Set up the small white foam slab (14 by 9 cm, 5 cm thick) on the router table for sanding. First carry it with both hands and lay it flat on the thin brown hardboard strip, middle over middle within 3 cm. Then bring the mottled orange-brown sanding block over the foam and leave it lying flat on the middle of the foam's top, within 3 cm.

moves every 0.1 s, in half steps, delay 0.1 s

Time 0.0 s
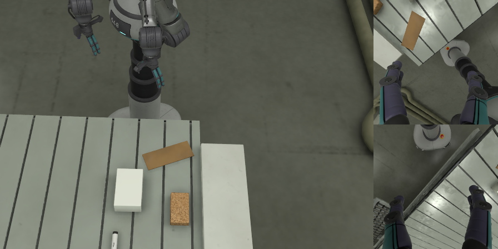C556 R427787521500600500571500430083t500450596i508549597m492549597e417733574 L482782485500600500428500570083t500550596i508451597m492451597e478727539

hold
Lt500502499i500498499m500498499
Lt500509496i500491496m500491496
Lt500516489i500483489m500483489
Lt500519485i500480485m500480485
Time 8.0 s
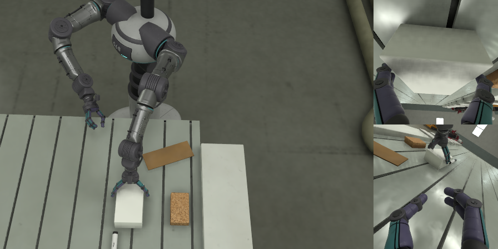C556 R436843475541529414429451450022t500483596i508516596m492516596e394811558 L469852412500587450600500501083t500559590i508442591m492442591e485795483

hold
Lt500499501i500502501m500502501
Lt500496503i500505503m500505503
Lt500492505i500508505m500508505
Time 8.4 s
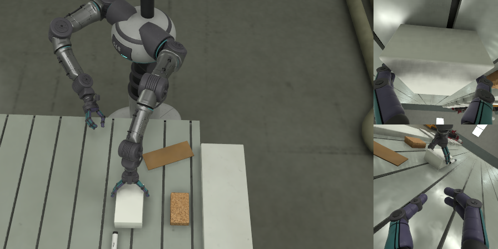C556 R436843475541529414429451450022t500483596i508516596m492516596e394811558 L469852412500587450600500501083t500558591i508443592m492443592e485795483

Lt500490504i500511504m500511504
Li500506502m500512503
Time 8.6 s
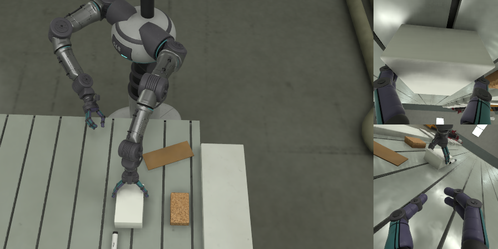C556 R436843475541529414429451450022t500483596i508516596m492516596e394811558 L469852412500587450600500501083t500555593i508446594m492446594e485795483

Lt500503499i500498499m500511501
Lt500499501i500501501m500504502
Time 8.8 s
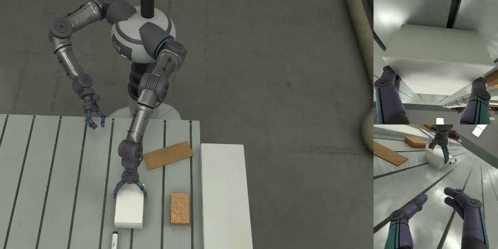C556 R436843475541529414429451450022t500483596i508516596m492516596e394811558 L469852412500587450600500501083t500552594i508449595m492452596e485795483

Lt500488505i500508504m500508504
Lt500477507i500516505m500513504
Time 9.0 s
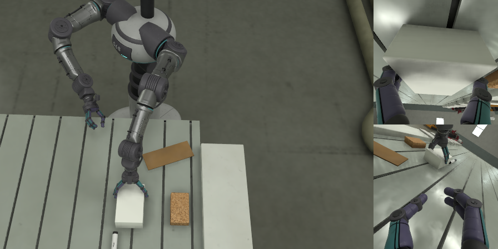C556 R436843475541529414429451450022t500483596i508516596m492516596e394811558 L469852412500587450600500501083t500555593i508448595m492452596e485795483

Lt500478506m500516504
L498502504500498500500t500475506i500518505m500521502
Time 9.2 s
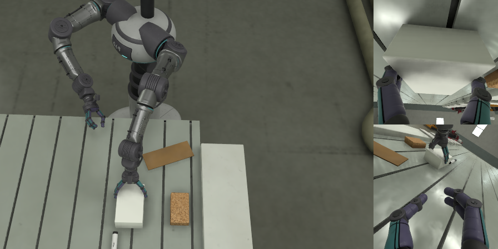C556 R436843475541529414429451450022t500483596i508516596m492516596e394811558 L469852412500587450600500501083t500551595i508451596m492453597e485795483

L497502518500490500500i500516505m500521502
L493504536500482500500t500477506
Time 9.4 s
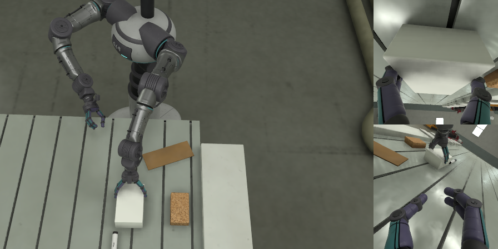C556 R436843475541529414429451450022t500483596i508516596m492516596e394811558 L469852412501587450600500502083t500551595i508451596m492453596e484794483

L490504550500474500500
L487504555500470500500
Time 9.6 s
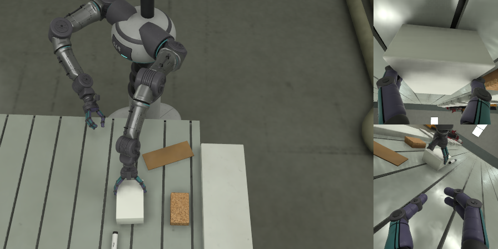C556 R436843475541529414429451450022t500483596i508516596m492516596e394811558 L468852417505586450600500510083t500551595i508451596m492453596e482791485

L485504557499470502500
L483504556499470502500
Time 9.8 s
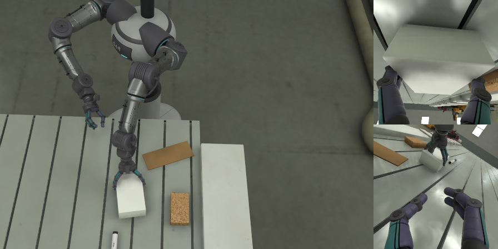C556 R436843475541529414429451450022t500483596i508516596m492516596e394811558 L466852424512586451597500523083t500552595i508451596m492454596e475786491

R500500500 L481504555502470501500
L477504553502470501500
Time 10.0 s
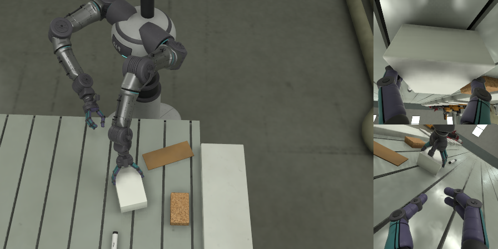C556 R436843475541529414429451450022t500483596i508516596m492516596e394811558 L465852428515586452595500530083t500552595i508451596m492454596e472785493

L474504552499470502500
L470504550497470501500
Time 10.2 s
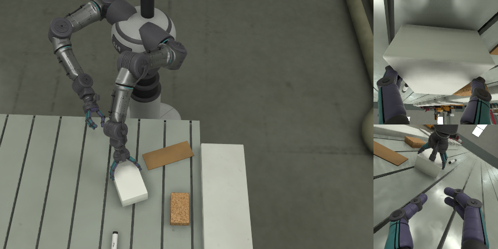C556 R436843475541529414429451450022t500483596i508516596m492516596e394811558 L463852434520587454591500540083t500551595i508451596m492454596e468784497

L468504550500470500500
L467504547500470500500
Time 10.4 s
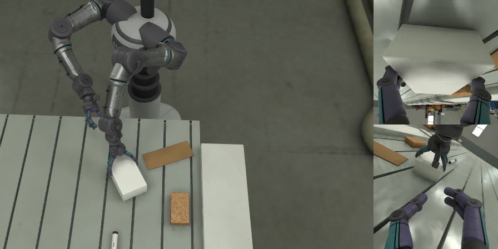C556 R436843475541529414429451450022t500483596i508516596m492516596e394811558 L460852439525586456587500550083t500551595i508451596m492454596e463784502

L468504541500472500500t500476506i500515505
L471504533500478500500
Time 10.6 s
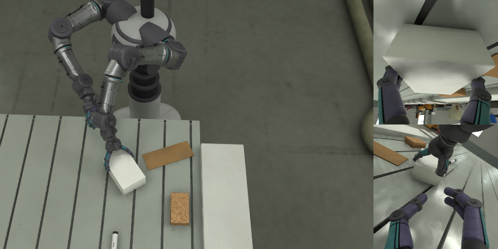C556 R436843475541529414429451450022t500483596i508516596m492516596e394811558 L457852444530586459581500559083t500552595i508451596m492454596e459784505

L481504518499486502500
L492504508
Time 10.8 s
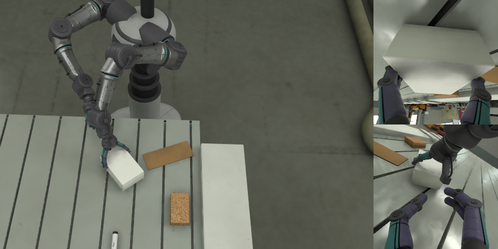C556 R436843475541529414429451450022t500483596i508516596m492516596e394811558 L454852447533586461577500564083t500551595i508450596m492454596e457786508

hold
hold
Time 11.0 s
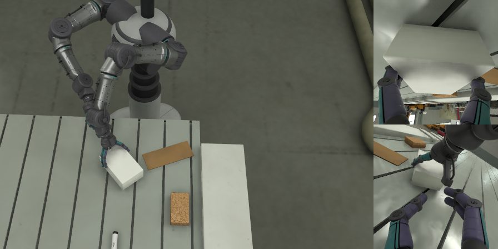C556 R436843475541529414429451450022t500483596i508516596m492516596e394811558 L454852447533586462576500565083t500551595i508450596m492454596e456786508

L499506502t500482505i500511504m500516503
Lt500494502i500504501m500505501
Lt500501500i500500501m500499500
Li500500501
